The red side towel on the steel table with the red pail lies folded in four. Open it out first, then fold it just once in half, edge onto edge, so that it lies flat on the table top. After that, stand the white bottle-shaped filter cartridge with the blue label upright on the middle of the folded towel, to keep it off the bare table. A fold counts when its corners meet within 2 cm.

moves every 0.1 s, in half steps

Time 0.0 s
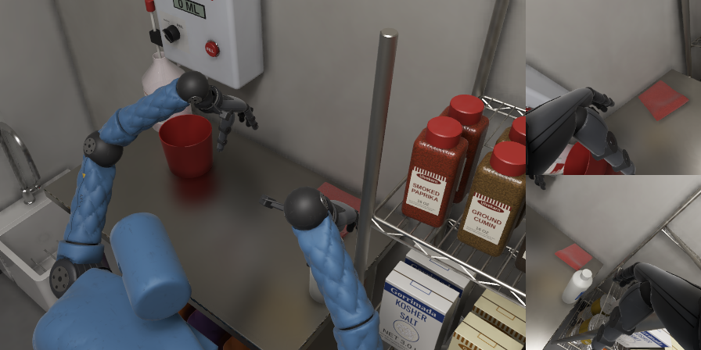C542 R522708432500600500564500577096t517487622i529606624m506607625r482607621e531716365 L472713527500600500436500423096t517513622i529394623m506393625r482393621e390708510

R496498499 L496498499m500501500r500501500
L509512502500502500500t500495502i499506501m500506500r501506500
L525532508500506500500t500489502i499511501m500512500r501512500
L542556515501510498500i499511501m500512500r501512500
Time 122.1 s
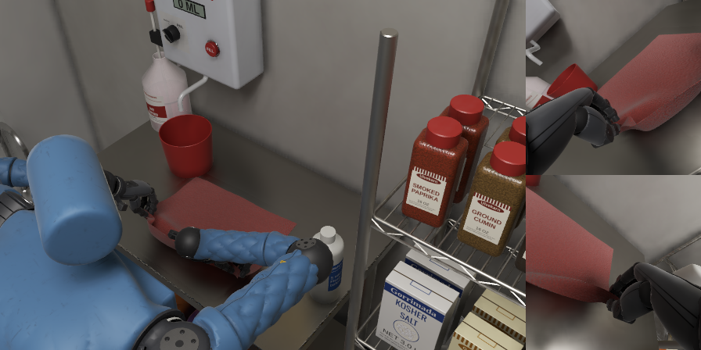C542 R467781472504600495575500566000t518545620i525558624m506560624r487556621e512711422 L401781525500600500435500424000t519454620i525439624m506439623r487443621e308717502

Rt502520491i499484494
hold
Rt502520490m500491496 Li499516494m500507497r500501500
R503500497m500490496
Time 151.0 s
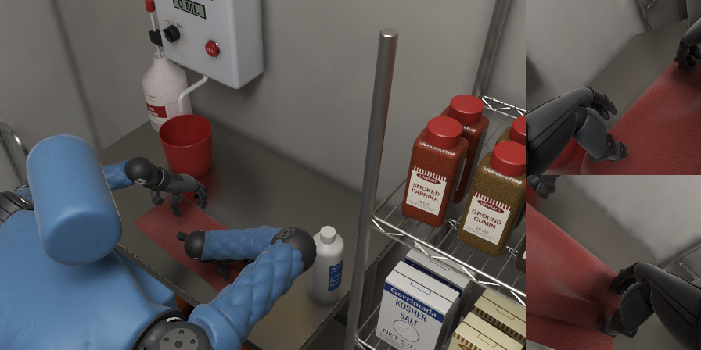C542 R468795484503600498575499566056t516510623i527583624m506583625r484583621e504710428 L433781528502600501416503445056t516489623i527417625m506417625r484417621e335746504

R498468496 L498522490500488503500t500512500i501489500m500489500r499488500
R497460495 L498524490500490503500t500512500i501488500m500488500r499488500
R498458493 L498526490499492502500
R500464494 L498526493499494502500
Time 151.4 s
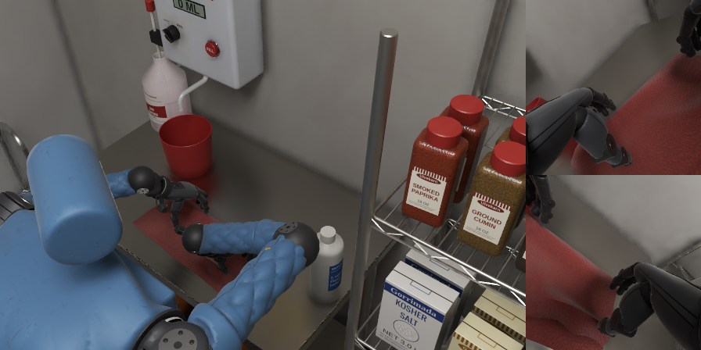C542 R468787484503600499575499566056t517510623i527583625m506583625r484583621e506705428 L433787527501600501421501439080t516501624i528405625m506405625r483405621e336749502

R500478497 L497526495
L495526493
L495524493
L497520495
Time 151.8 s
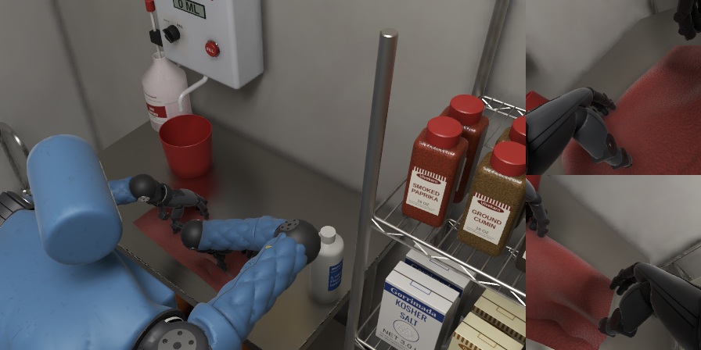C542 R468785484503600499575499566056t517510623i527583625m506583625r484583621e506703428 L432793526500600500422500438082t516502623i528404625m506404625r483404621e335751500

L498514496
L500508497
hold
L498504496t501500500
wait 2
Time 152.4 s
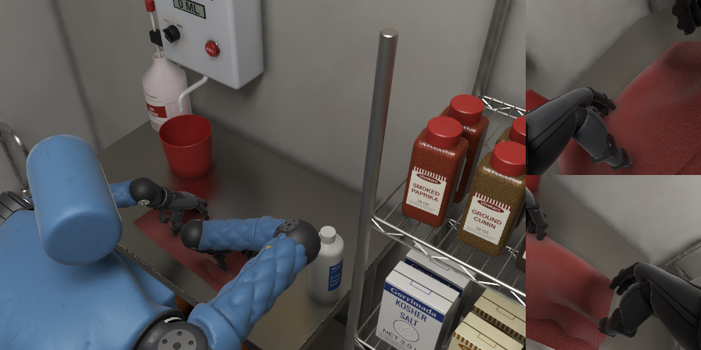C542 R468785484503600498575499566056t517510623i527583625m506583625r484583621e506703428 L432795526501600501422501438082t516503623i528404625m506404625r483404621e334752499

R500496497 L497504495t501503501i500498500m500496500r500497500
L495504493
L494504492t501506500i500496500m500493500r500495500
L494506492t501505499i500496500
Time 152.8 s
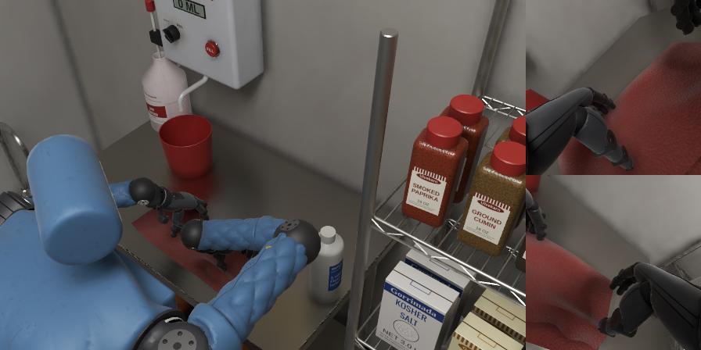C542 R468785484503600498575499566056t517510623i527583625m506583625r484583621e506703428 L431795525500600501422501438089t517506624i528401625m506400625r483400621e334752499

L494504492t501507498m500494500r500495500
L492504491t501507498i500497500m500494500
Lt501507498
L498502496t501505498m500496500
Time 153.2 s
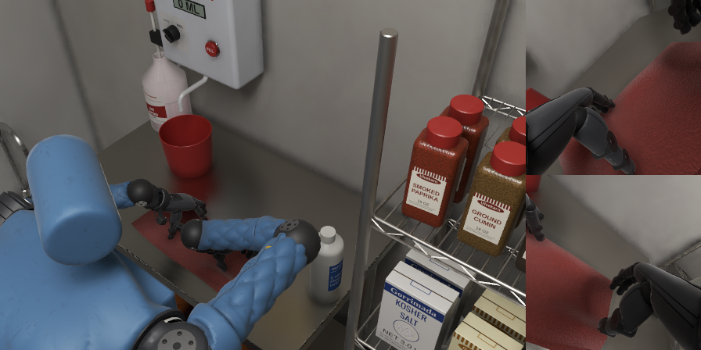C542 R468784484503600498575499566056t517510623i527583625m506583625r484583621e506703428 L430795525501600501422501438096t517512622i529398625m506396625r482396621e333752499

L500486497t500502499m500498500r500501500
R498498499 L498466499t500493502i500502500m500502500r501506500
R492502506 L489448509t499480505i499508502m500508500
R480504515 L478444520t500469505i499514503m500511501r500505500
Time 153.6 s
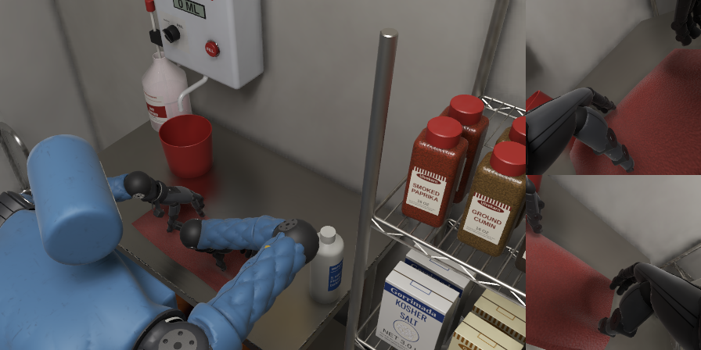C542 R467785484503600498575499566056t517510623i527583625m506583625r484583621e505704428 L429789526500600501422501438090t517507624i528403626m506397625r483401621e332749501

R468508525e470522520 L463456534t499498500i500499499m500502500
R463510532e467544517 L454470545t500506498i501494498m500503500r500502500
R467510530e473550511 L457480545i501492497
R474506522e475544508 L465482536i501494497
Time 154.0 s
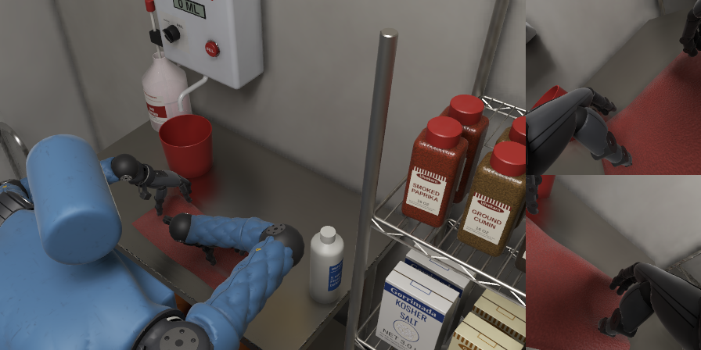C542 R459788492503600498575499566056t517510623i527583625m506583625r484583621e499711432 L419782536500600500422501438080t517502624i528407627m506404625r483404621e325741503

R487504510e487526503 L479490519
L495494503
Lt500491501i500500501m500503500
Lt500500499i500501500m500500499
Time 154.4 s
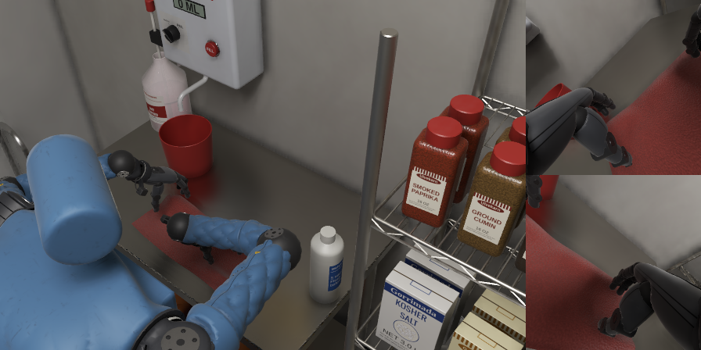C542 R458788493503600498575499566056t517510623i527583625m506583625r484583621e497715432 L418781538500600500422500438079t517499624i528402626m506405625r483404621e323739503

R503496497 L497498497t500496501i500505501m500501500
R512496486e515510489 L486502498t500492501i499509500m500502500
R523496475e530510480 L477506499t500503499i500499499m500499500
R530500468 L474512499t500505499
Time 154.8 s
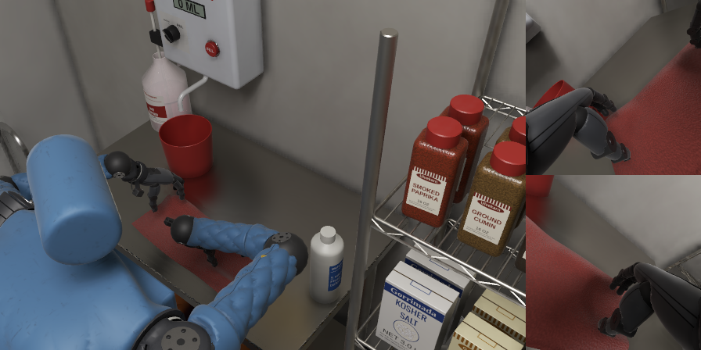C542 R461788490503600499575498566056t517510623i527583625m506583625r484583621e500716430 L414783538500600501422501438074t517497625i528407625m506406625r483404621e320737502

R531504469 L479516500
R523510475 L487522503
R514516480 L497528503
R504518485 L503530505
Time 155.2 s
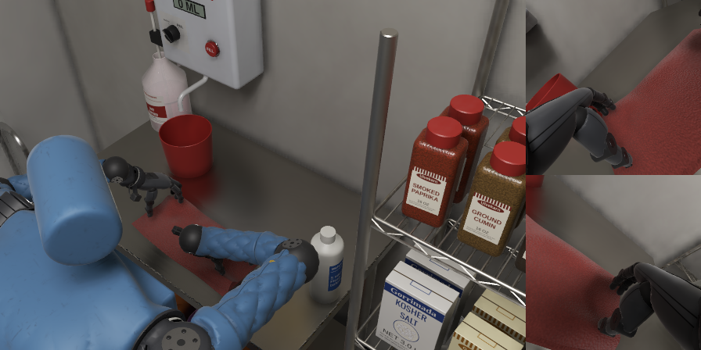C542 R466790485503600499575498566056t517510623i527583625m506583625r484583621e506716426 L412788539500600500422500438082t517502624i528404625m506404624r483404621e318737501

R497518487 L508528506
R496516489 L508524506
R495512491 L506522505
R496510492 L505516504
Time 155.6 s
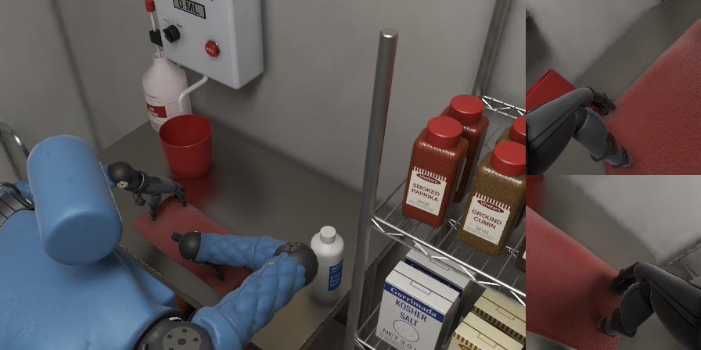C542 R465794484503600499575499566056t517510623i527583625m506583625r484583621e505719426 L413794541500600500422500438082t517503624i528404625m506404624r483404621e320741500

R496508492 L503510500
Rt499500500 L501504498
L500504497
R500504497 Lt500498500
Lt500497500
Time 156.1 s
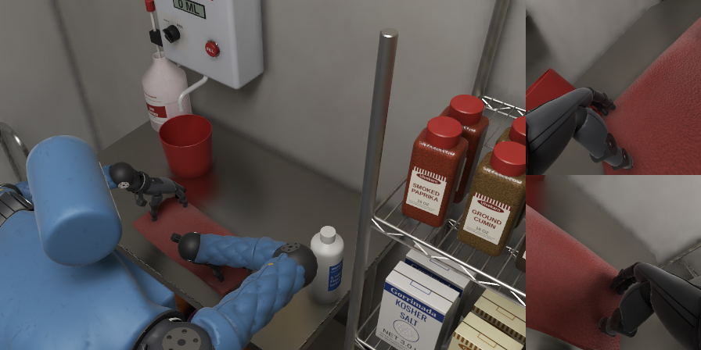C542 R464795483503600499575499566055t517512623i527583625m506583625r484583621e505719426 L414795542500600501422501438084t517504623i528404625m506404624r483404621e321742500

Rt500498500 Lm500499501
R501492496t500498501 L498490496
R501478496 L498472496t500497501
R500456494501500498500 L493454502
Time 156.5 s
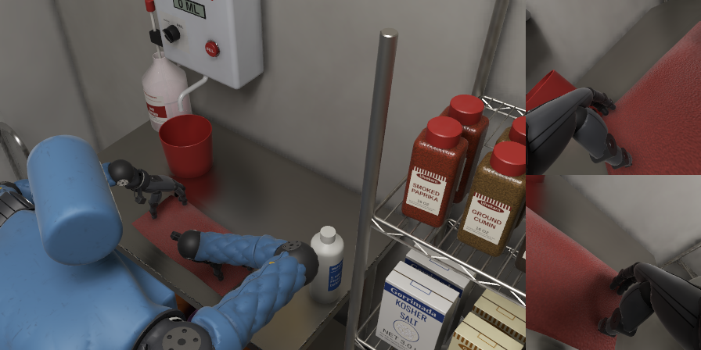C542 R464792483503600498575499566057t517510624i527583625m506583625r484583621e505718426 L414792542500600500422501438081t517502624i528404625m506403625r483404621e321741501

R495440491t500501500 L485444508t500501500
R489436483 L474450515t500501500
R481438476 L469462518
R481448473 L478478513
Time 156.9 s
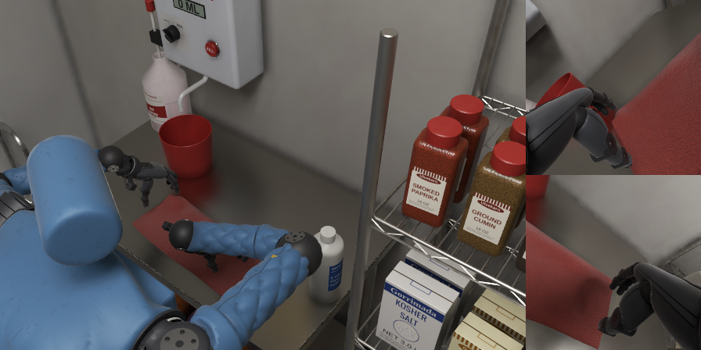C542 R461779479503600499575498566056t517511624i527583625m506583625r484583621e507711426 L408782546500600501422501438082t517502624i528404625m506403625r483404621e316733502

R484458476 L492490504
R492474485
hold
hold
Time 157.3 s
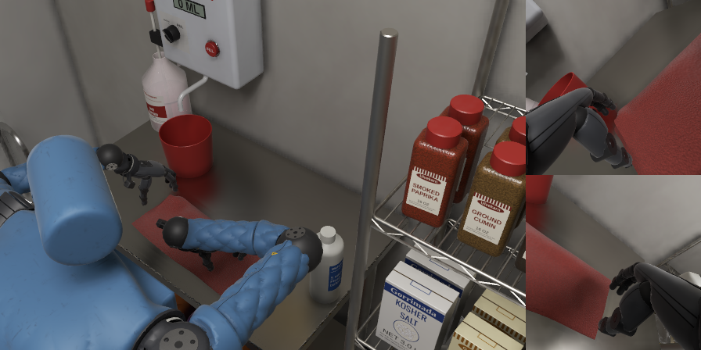C542 R460775477504600499575498566056t517511624i527583625m506583625r484583621e507708426 L408782546500600500422501438082t517502624i528404625m506403625r483404621e316732502

L498516496t500501500
L497536495
L498544493
L497542495e502512494
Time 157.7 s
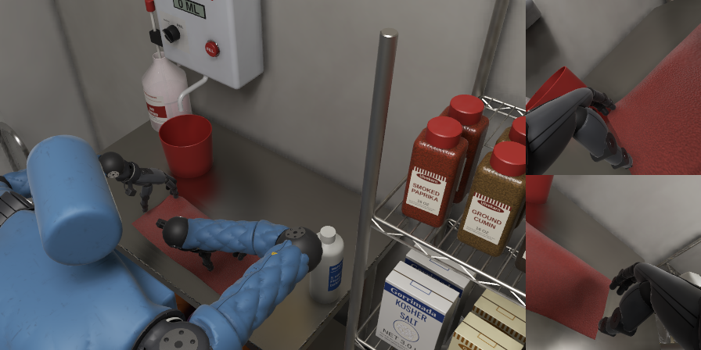C542 R460775477504600499575498566056t517511624i527583625m506583625r484583621e507708426 L407789546500600500422500438083t516503624i528404625m506403625r483404621e316735501

L497536495
L497528495m500500499
L498516496
L500500497
